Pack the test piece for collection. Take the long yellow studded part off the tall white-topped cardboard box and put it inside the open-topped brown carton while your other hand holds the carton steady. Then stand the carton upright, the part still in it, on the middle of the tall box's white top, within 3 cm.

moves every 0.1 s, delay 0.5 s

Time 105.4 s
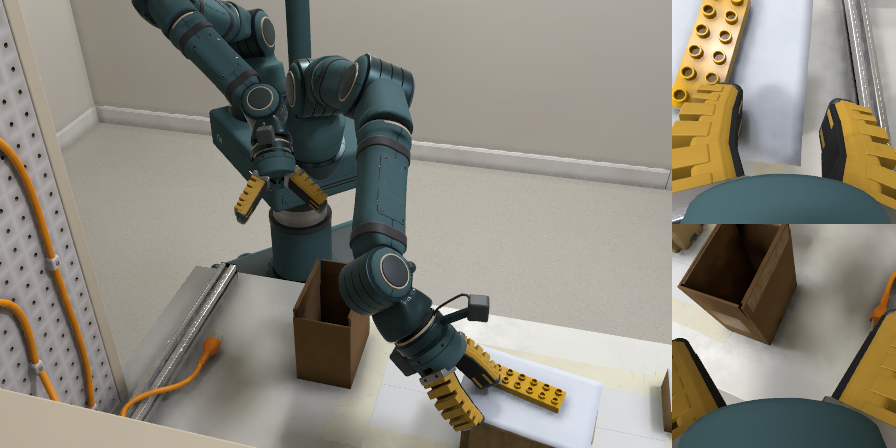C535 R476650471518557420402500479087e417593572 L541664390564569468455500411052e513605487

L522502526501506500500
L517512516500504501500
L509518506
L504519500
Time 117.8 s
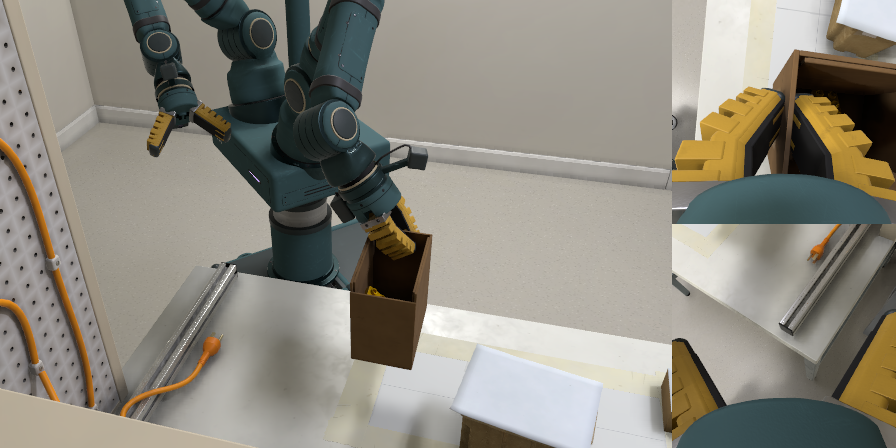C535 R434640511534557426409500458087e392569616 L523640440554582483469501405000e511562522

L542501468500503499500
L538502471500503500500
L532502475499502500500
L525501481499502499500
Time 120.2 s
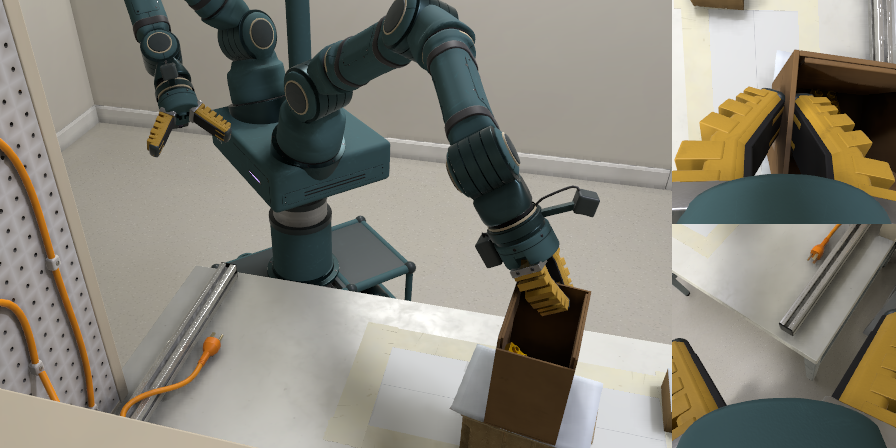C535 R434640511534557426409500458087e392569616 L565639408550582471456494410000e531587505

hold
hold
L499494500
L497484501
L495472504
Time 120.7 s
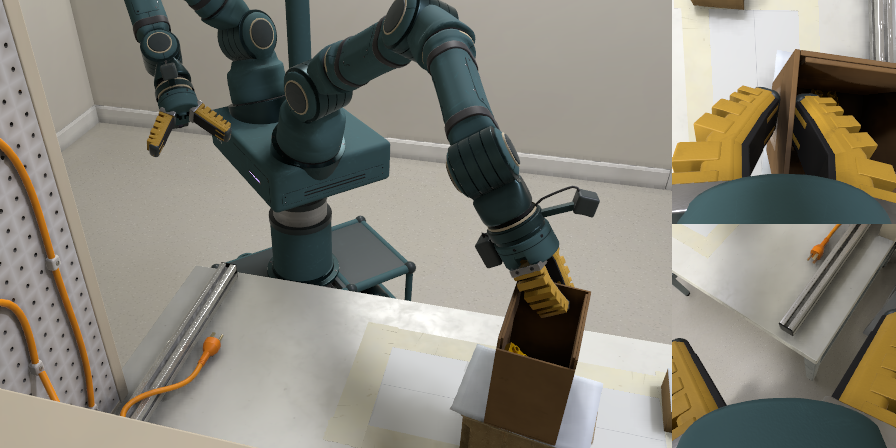C535 R434640511534557426409500458087e392569616 L565640408550582471456494410021e531587505

L493462507
L490461516
L487470527e492468528
L485477537
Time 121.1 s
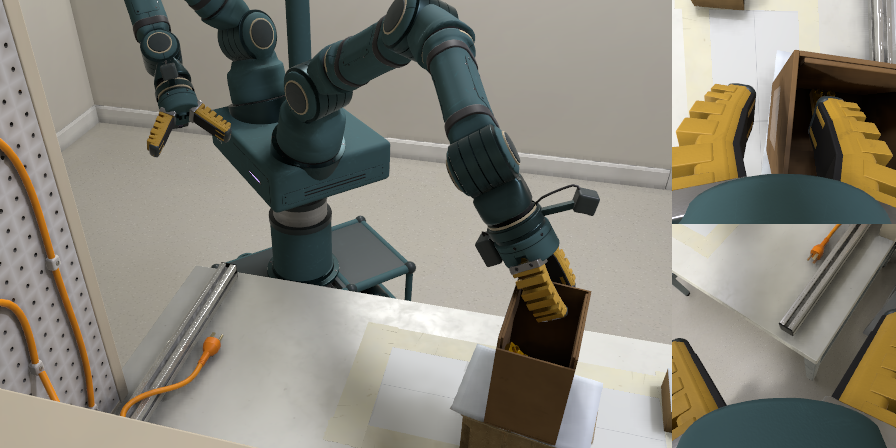C535 R434640511534557426409500458087e392569616 L565639408550582471456494410039e530587505

L483483540
L484486538e467463532
L487490532e466471525
L491492524e473481519
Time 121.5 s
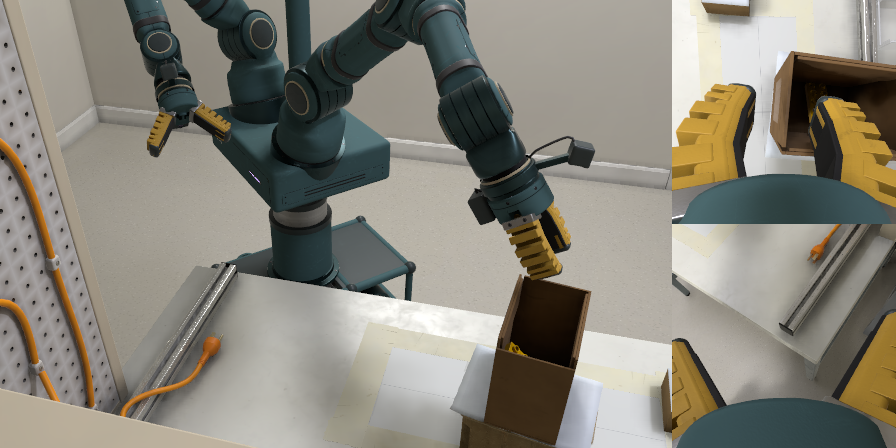C535 R434640511534557426409500458087e392569616 L562624413550581470456494410039e527580510

L494495517
L497496510
L499498504
hold
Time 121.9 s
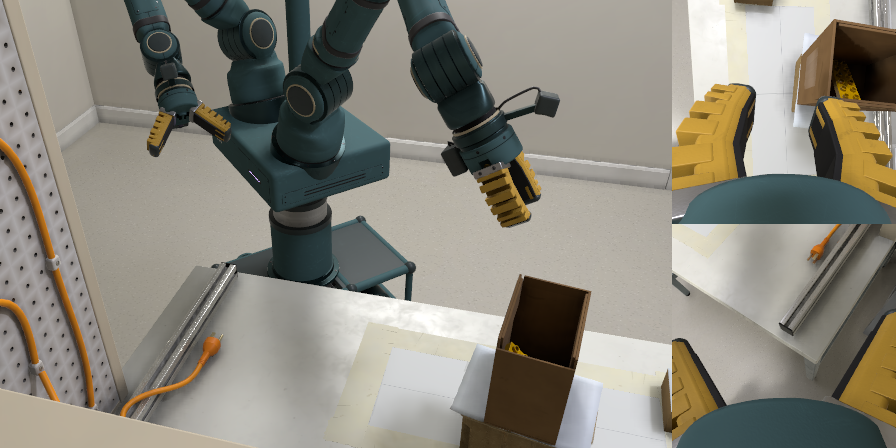C535 R434640511534557426409500458087e392569616 L555617429550581470456494410039e518564524

hold
hold
hold
hold
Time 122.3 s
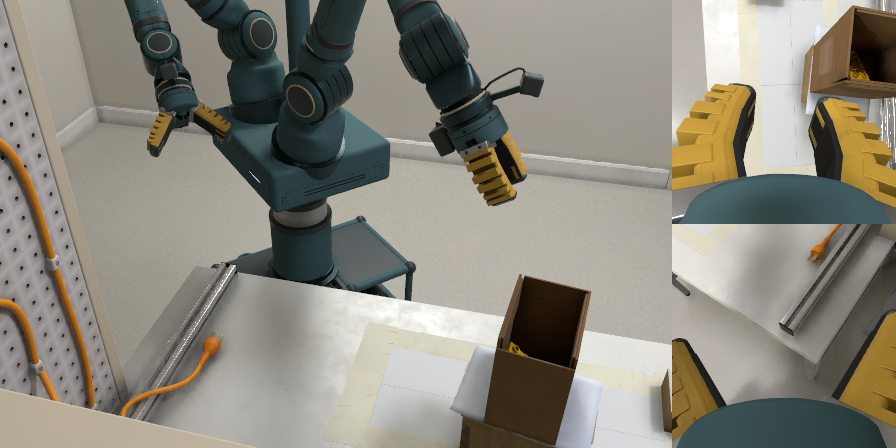C535 R434640512534557426409500458087e393569616 L553614435550581470456494410039e510558530

hold
hold
hold
hold
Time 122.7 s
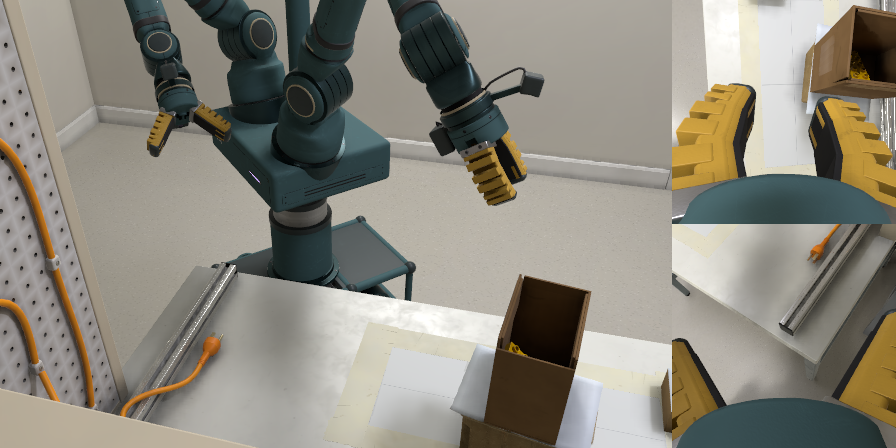C535 R434640511534557426409500458087e393569616 L553614435550582471456494410039e510557530

hold
hold
hold
hold
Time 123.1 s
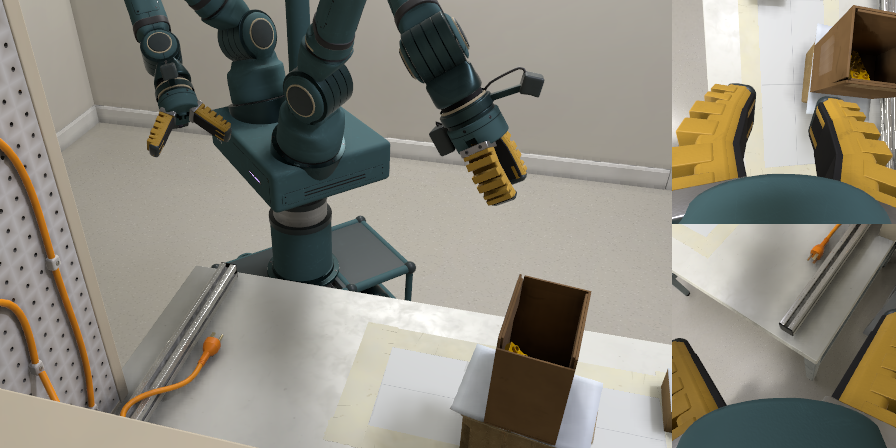C535 R434640511534557426409500458087e392569616 L553614435550582471456494410039e510558530

hold
hold
hold
hold
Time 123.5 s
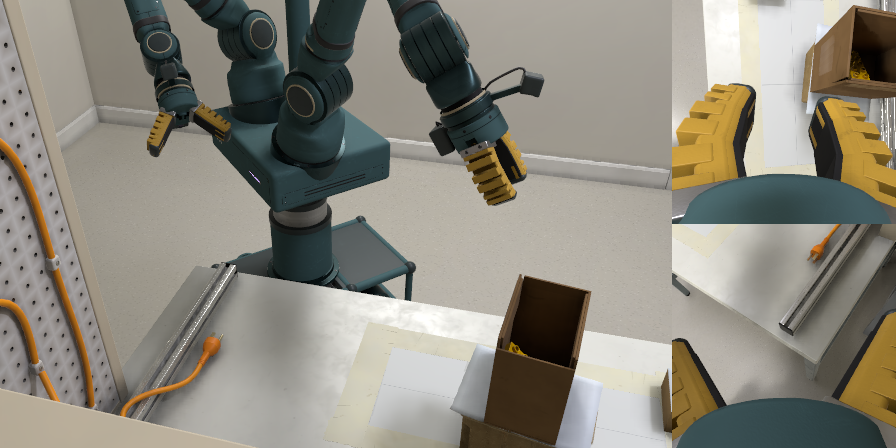C535 R434640511534557426409500458087e392569616 L553614435550582471456494410039e510558530

done
